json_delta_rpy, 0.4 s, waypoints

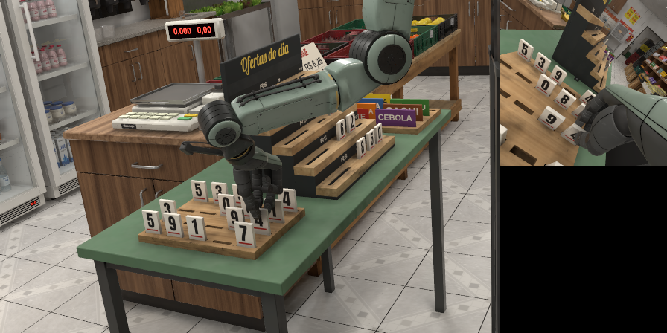R 419 88 857, -1 -1 -100, -26 -97 1, 3, tips 19 43 148, 30 65 150, 7 66 150, -13 50 69. Base. Camera 19 1319 1391, 30 -90 -32, -95 -27 -13

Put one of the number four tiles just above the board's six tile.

{"arm": {"position": {"x": 0.1, "y": -1.8, "z": 12.8}, "rotation": {"roll": 0.0, "pitch": 0.0, "yaw": 2.4}, "grip": 0.00, "thumb": {"thumb_x": 1.8, "thumb_y": 13.2, "thumb_z": -4.2}, "index": {"index_x": -1.5, "index_y": -7.7, "index_z": -2.8}, "middle": {"middle_x": 0.1, "middle_y": -5.3, "middle_z": -2.6}, "ring": {"ring_x": 0.0, "ring_y": 1.0, "ring_z": -1.1}}}
